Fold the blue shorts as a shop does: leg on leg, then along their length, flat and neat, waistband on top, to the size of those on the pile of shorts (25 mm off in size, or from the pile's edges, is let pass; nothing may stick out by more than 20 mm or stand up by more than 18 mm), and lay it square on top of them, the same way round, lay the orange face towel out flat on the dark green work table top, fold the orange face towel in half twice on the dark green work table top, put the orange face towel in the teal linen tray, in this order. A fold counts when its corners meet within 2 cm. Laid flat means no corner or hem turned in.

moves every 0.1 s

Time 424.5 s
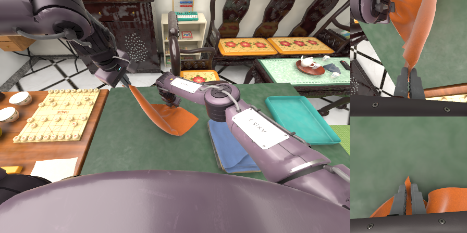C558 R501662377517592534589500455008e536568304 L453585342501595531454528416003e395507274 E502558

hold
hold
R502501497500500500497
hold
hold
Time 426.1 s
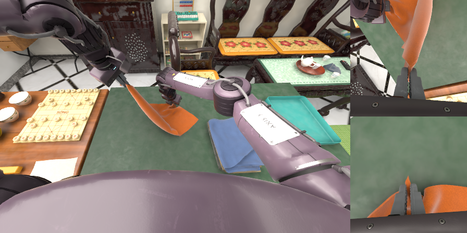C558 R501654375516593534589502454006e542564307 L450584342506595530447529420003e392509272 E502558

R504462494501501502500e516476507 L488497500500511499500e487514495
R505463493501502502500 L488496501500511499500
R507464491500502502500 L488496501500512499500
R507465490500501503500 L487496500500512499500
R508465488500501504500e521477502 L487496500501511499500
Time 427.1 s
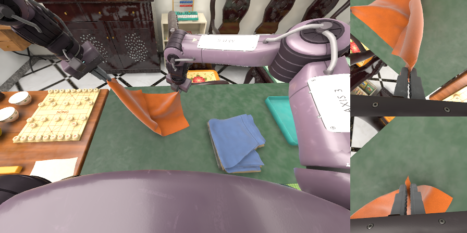C558 R507617365505594535586514450006e567533308 L435581345522594526421533448003e381522263 E502558

R510466485500502505500e520476491 L486494500501512499500
R511466486500501505500e519471488 L486494501501512499500
R511466485499501505500e517469485 L486494500502511498500
R510468484499502506500e519476484 L486494500502510498500
R510469483499502507500 L486495500502509498500
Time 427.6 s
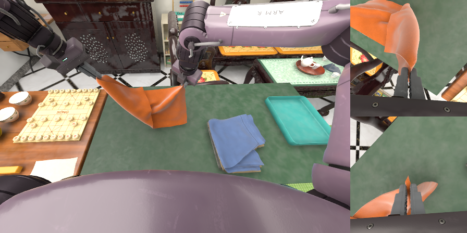C558 R513598357496594534582523447006e578518300 L426578346531592523413538469003e379524260 E502558

R510469483499501507500 L487494499501509497500
R511468483499502507500e523484482 L487494499501509497500
R511469482498502507500e522482479 L487495499502509497500
R511468481498501507500 L486495499502509497500
R510469481499501507500 L486495499502508497500
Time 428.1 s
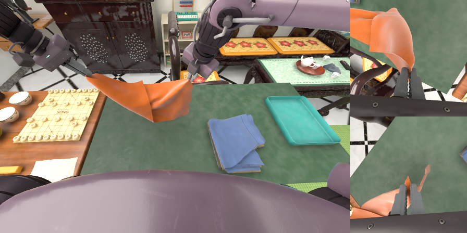C558 R518582348486594532577531445006e592511290 L418576346540590520411543484003e378526259 E502558

R508475485499502506500 L490496499502506498500
R507484489499501505500 L494497499501505499500
R504491494 L497498499
L500499499500501500500
hold
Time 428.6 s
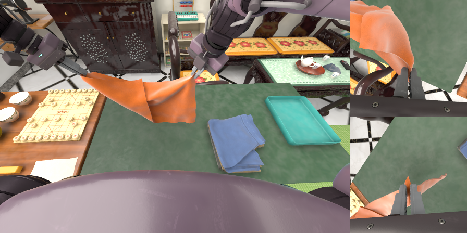C558 R520574344480593532574536443006e599511285 L414575346543588518411545491003e378525259 E502558

hold
hold
hold
R502500498
R503500498 L503499498
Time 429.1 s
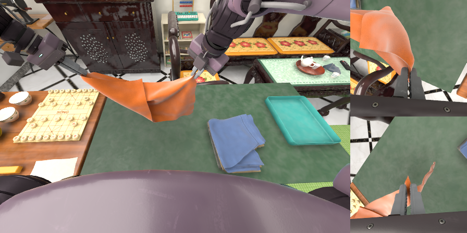C558 R520575344480593532574536443006e599511285 L415575346543588518411545491003e378525259 E502558

hold
hold
hold
hold
hold
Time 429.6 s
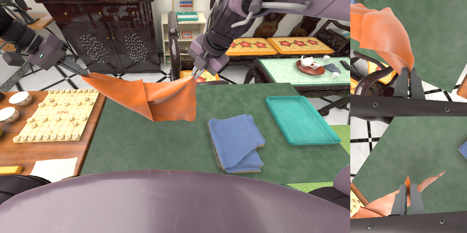C558 R520575344480593532574536443006e599511285 L415575346543588518411545491003e378525259 E502558

hold
hold
hold
hold
hold
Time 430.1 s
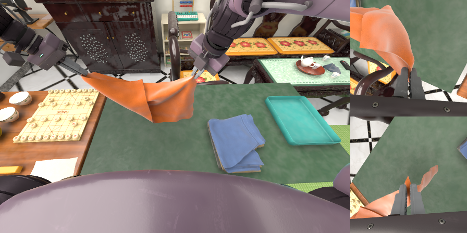C558 R520575344480593532574536443006e599511285 L415575346543588518411545491003e378525259 E502558

hold
hold
hold
hold
hold
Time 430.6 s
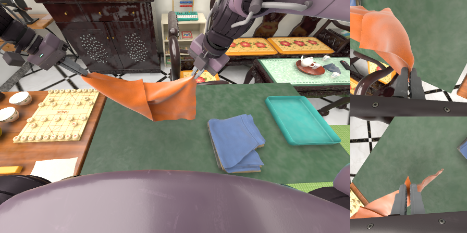C558 R520575344480593532574536443006e599511285 L415575346543588518411545491003e378525259 E502558

hold
hold
hold
hold
hold
